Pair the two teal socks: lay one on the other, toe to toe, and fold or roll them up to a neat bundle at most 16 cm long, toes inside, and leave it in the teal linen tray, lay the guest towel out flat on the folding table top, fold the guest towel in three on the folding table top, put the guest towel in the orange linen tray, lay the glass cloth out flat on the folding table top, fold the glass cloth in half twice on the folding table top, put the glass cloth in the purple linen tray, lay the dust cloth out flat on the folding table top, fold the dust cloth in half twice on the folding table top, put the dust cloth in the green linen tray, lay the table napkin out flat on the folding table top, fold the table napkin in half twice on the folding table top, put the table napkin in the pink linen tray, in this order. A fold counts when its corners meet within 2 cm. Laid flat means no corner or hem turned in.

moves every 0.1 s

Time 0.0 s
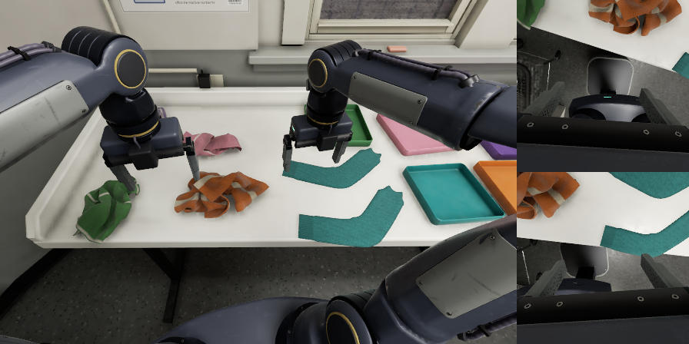C550 R529609347500600500598500521110e570538280 L454596323500600500598500522110e420536253 E488550

R500499499 L500499499
B501497499
B502488495
L501500499 B504476490
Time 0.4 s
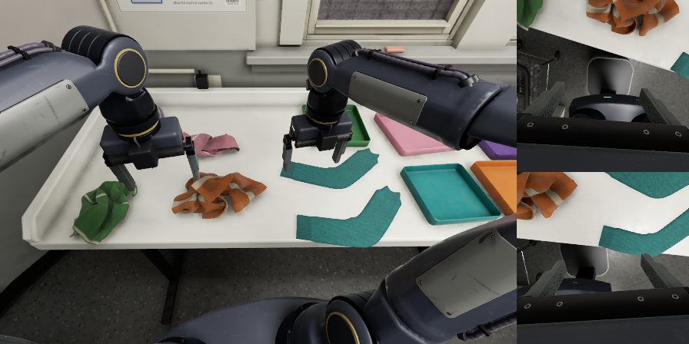C550 R530609347500600500598500521110e570538281 L454596324501600500598499522110e420536252 E488550

B505463485
B507453481
B508444477
B509439475
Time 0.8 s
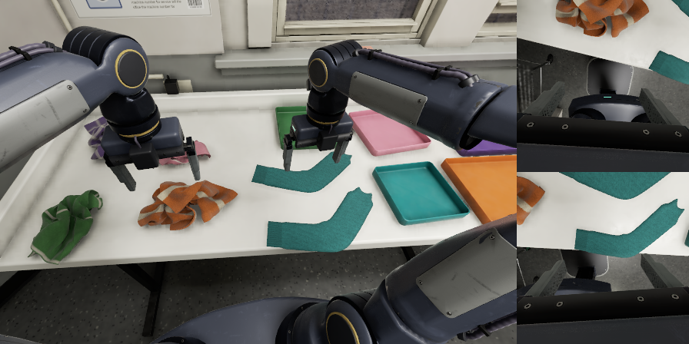C550 R530609347500600500598500521110e567538280 L454596323500600500598500522110e417536251 E488550

B509435474
B509433473
B508435473
B508437474
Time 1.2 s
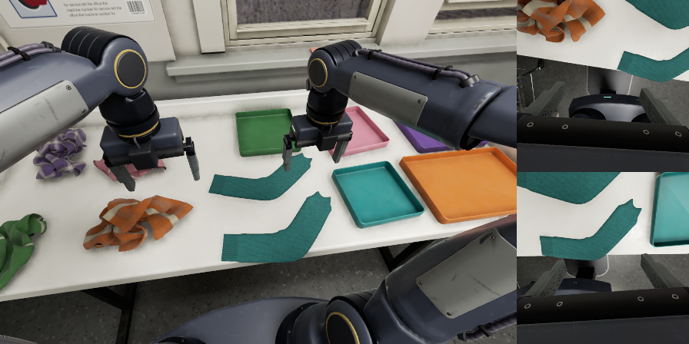C550 R529609346500600500598500521110e566538280 L454596323500600500598500522110e417536250 E488550

B508445477
B507453480
B505463485
B504474490
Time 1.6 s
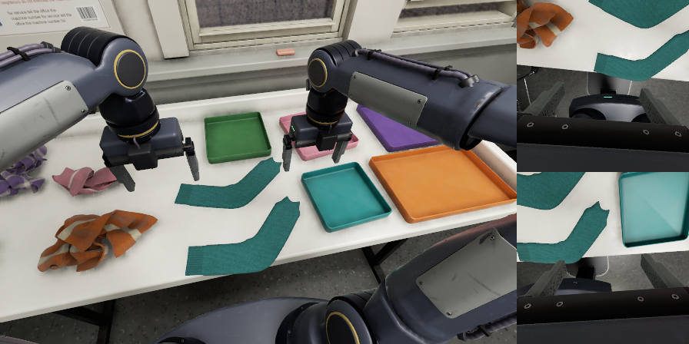C550 R529609346500600500598500521110e568538280 L454596323500600500598500522110e418536251 E488550

B502487495
hold
hold
hold
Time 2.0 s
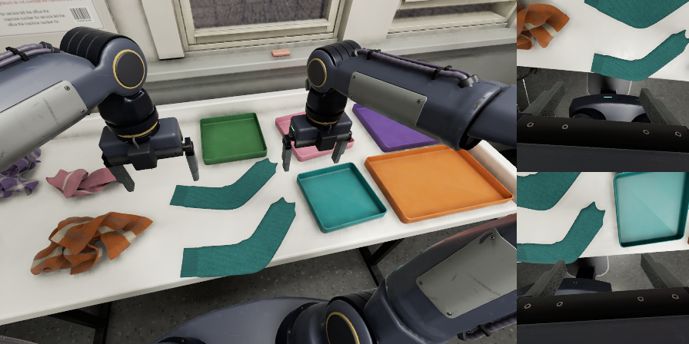C550 R529609347500600500598500521110e570538281 L454596323500600500598500522110e420536252 E488550

hold
hold
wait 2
E504502
E520509
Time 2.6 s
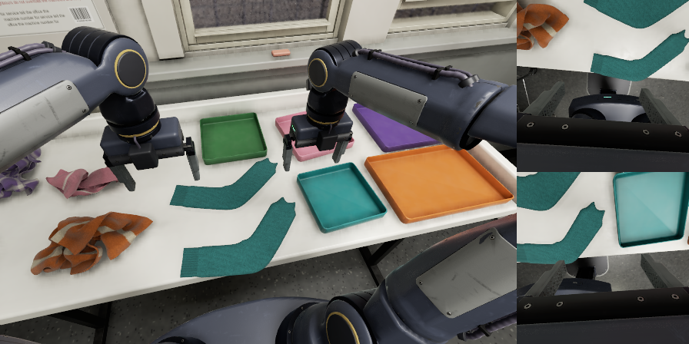C550 R530609347500600500598500521110e570538280 L454596323500600500598500522110e420536253 E488550

E541519
E553525
E544521
hold
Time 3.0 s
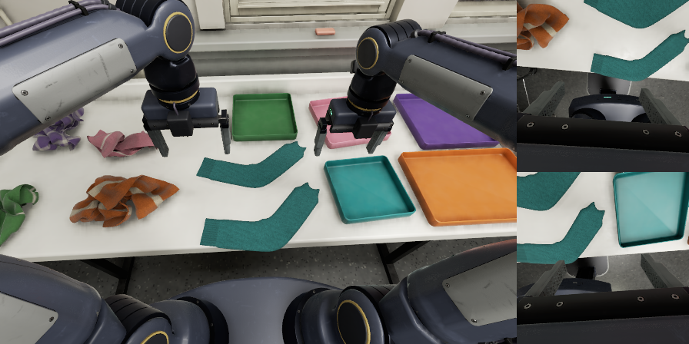C554 R547608342500600500600500506110e576536270 L468595330500600500600500507110e424535266 E497554

hold
hold
hold
hold
hold
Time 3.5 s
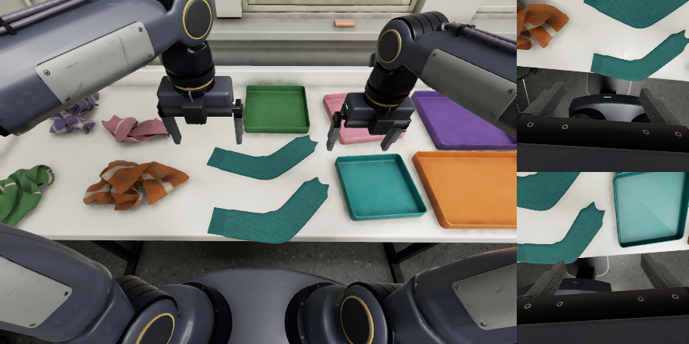C556 R553607339500600500600500500110e578536266 L474594332500600500600500501110e426535270 E500556

R497505501500497500495 L500508495500501500495
R493511504500493500485 L500518492500501500485
R489518507500489500500 L499529490500502500500
R487523508500486500476 L498536489500502500476
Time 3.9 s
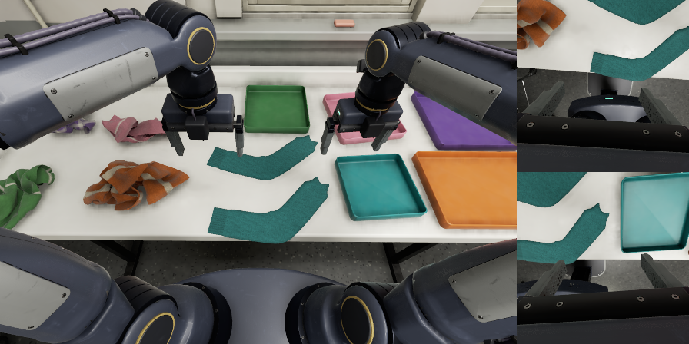C556 R551611341500600500600500509110e578536269 L474601330500600500600500499110e425535269 E500556

R487528508500484500500 L498541487500503500500
R488529507501484500481 L498541487500503500479
R489531506501485500500 L499541488501503500500
R490533506501485500490 L500542489501502500491
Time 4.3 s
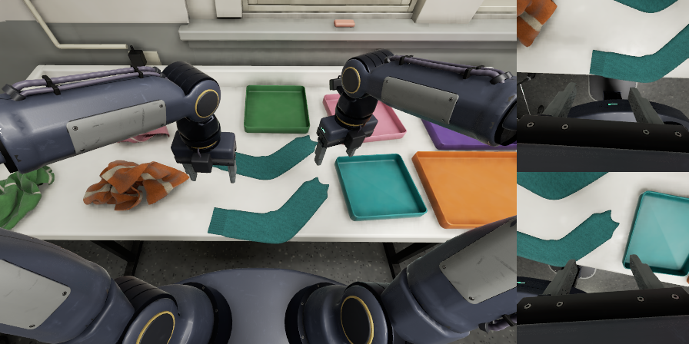C556 R545625344500600500594500533071e577538278 L474621325500600500600500494070e425535269 E500556

R491535505500485500500 L500543491500502499500
R492537504500485500491 L499545493500503499490
R493538503500485500500 L499544494500503500500
R495539502501484501491 L499546494500503500491
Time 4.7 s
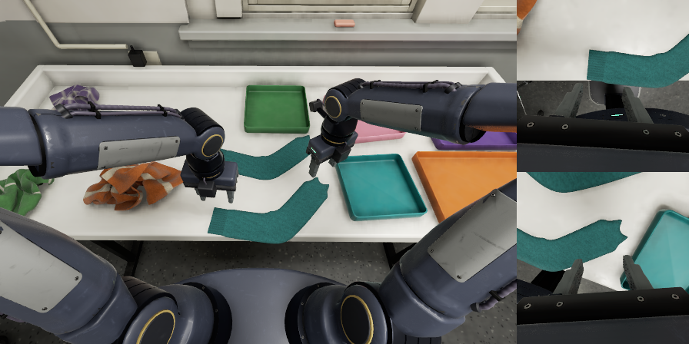C556 R542641346500600499585500553052e576541288 L474639322500600500600500490051e427536276 E500556

R496538502501485501500 L499545496500502500500
R497540501500485500497 L499546497501502500500
R499543500500489500500 L500547498501502500500
R500544498501494500500 L500546498
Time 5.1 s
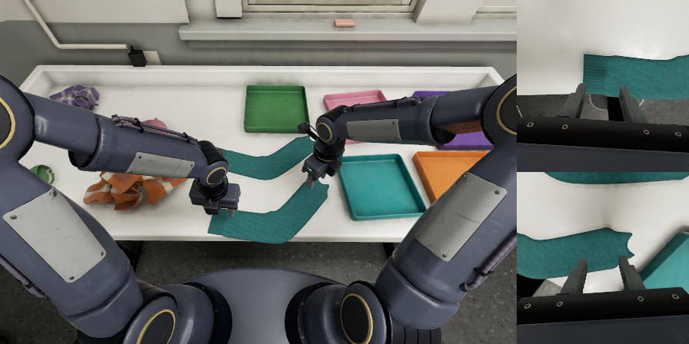C556 R541659347500600499574501568046e576547299 L473659321500600500599500488048e433539290 E500556

R500536498501498500500 L500536498
R500526499 L500525498500500500503
R500513500 L500513499
R500504499500500500500
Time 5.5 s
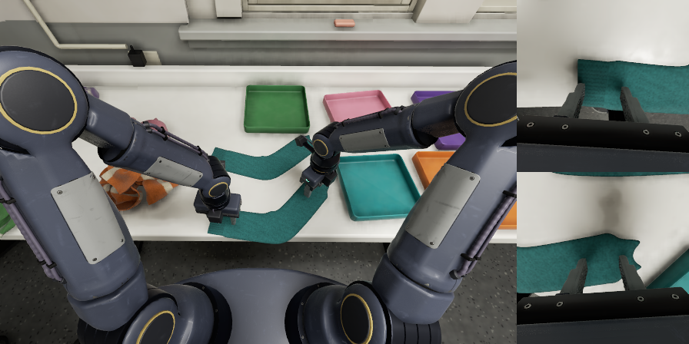C556 R541669347500600500573500568046e574551306 L473669321500600500599500488051e439543299 E500556

L500500499501500500494
L500499499
hold
L500499500500500500505
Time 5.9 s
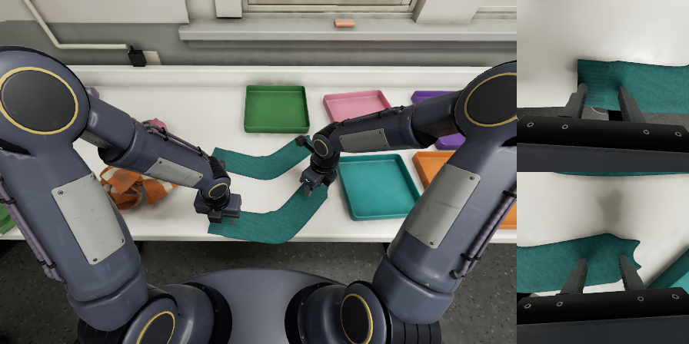C556 R541669347500600500573500569046e574551306 L474669321500600500599500488046e440543299 E500556

hold
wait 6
R500500499 L499501499
R500502499 L499503499
R500505499 L500505498
